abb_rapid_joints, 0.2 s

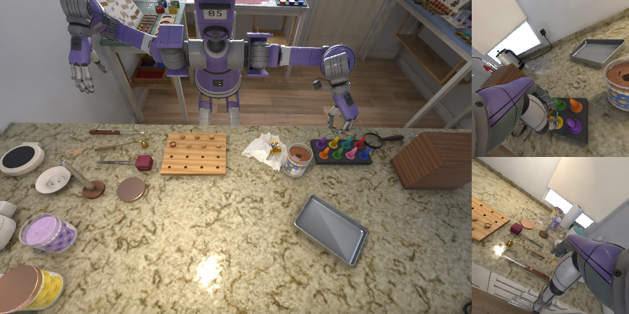R joints 111 119 -36 121 109 -87 18, 297 -437 207, 0 0 -100, 99 -12 0, 96, tips 15 -12 123, 21 106 124, 4 106 125, -13 107 122. L joints 145 84 -89 112 69 -93 58, 477 438 122, 0 -1 -100, -82 -58 1, 14, tips 15 -31 124, 24 -60 125, 6 -60 125, -11 -44 55. Torso joints 331. Base. Camera 1003 16 694, -57 6 -82, 5 100 4
T_ROB_R: MoveAbsJ [110.9,118.8,-36.4,121.1,108.5,-86.7,18.1], vmax, fine, tool0;
T_ROB_R: g_MoveTo 96.0;
T_ROB_R: Set_thumb [15.0,-12.0,123.1];
T_ROB_R: Set_index [21.1,105.7,124.2];
T_ROB_R: Set_middle [4.0,106.3,125.3];
T_ROB_R: Set_ring [-12.5,106.7,121.6];
T_ROB_L: MoveAbsJ [145.3,84.1,-88.6,111.9,68.7,-92.9,58.1], vmax, fine, tool0;
T_ROB_L: g_MoveTo 14.2;
T_ROB_L: Set_thumb [15.3,-30.9,123.8];
T_ROB_L: Set_index [24.5,-60.3,125.2];
T_ROB_L: Set_middle [6.1,-59.9,124.5];
T_ROB_L: Set_ring [-10.7,-43.7,55.2];
Set_torso [330.8];
Set_base [0.0,0.0,0.0];

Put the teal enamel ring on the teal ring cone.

T_ROB_R: MoveAbsJ [110.9,118.7,-36.4,121.1,108.5,-86.7,18.1], vmax, fine, tool0;
T_ROB_R: Set_thumb [14.9,-11.9,123.1];
T_ROB_L: MoveAbsJ [142.8,86.5,-88.0,104.4,66.9,-88.1,50.7], vmax, fine, tool0;
T_ROB_L: g_MoveTo 0.0;
T_ROB_L: Set_thumb [16.4,-41.0,121.2];
T_ROB_L: Set_index [23.1,-54.9,123.7];
T_ROB_L: Set_middle [6.0,-56.5,123.6];
T_ROB_L: Set_ring [-10.8,-43.7,55.3];
Set_base [0.0,0.2,0.0];
